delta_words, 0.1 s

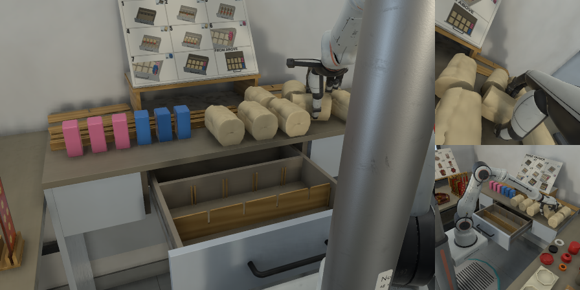R 298 394 1090, 4 96 27, 14 -27 95, 87, tips 21 12 177, 33 120 178, 9 120 178, -14 57 94, -30 56 84. Base. Camera 583, -1 44 90, 100 1 0

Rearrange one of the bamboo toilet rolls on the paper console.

R down 1 near 1 close 1t500500500i500500500m500500500r500500499l501500500 B500500500
